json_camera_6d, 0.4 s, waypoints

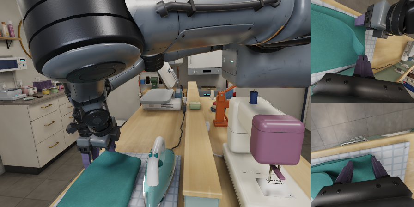R -252 235 772, 4 97 25, 17 -26 95, 55. L -154 151 669, 3 64 77, 15 -76 63, 2. Base. Camera 452, -3 -97 -25
{"right": {"position": [-0.252, 0.235, 0.772], "rotation": [-0.985, -0.005, 0.172, 0.167, -0.256, 0.952], "gripper": 0.055}, "left": {"position": [-0.154, 0.151, 0.669], "rotation": [-0.989, -0.093, 0.117, 0.146, -0.761, 0.632], "gripper": 0.002}, "base": [0.000, 0.000, 0.000]}

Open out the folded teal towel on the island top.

{"right": {"position": [-0.253, 0.244, 0.775], "rotation": [-0.985, -0.012, 0.170, 0.167, -0.248, 0.954], "gripper": 0.051}, "left": {"position": [-0.155, 0.151, 0.670], "rotation": [-0.988, -0.093, 0.120, 0.149, -0.754, 0.639], "gripper": 0.000}, "base": [0.001, 0.000, 0.000]}
